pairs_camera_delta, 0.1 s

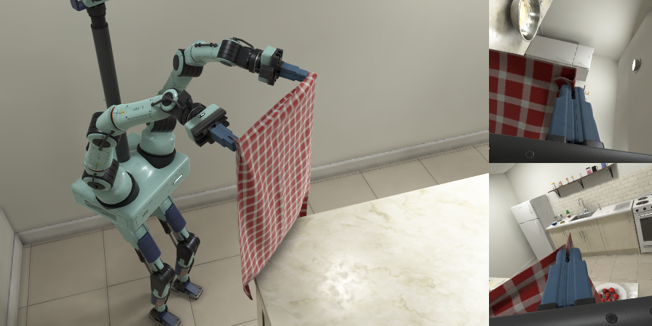R -26 -46 1172, 66 47 -58, -73 59 -35, 2. L 163 -245 1434, 92 34 -21, 10 -70 -71, 2. Camera 2235, -4 -74 -67

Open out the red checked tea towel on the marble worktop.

R: position x=-17 y=-14 z=-3 rotation rx=+1.1 ry=-0.8 rz=+0.8 grip=-2 | L: position x=-16 y=-16 z=-1 rotation rx=+0.8 ry=-1.1 rz=+0.6 grip=-2
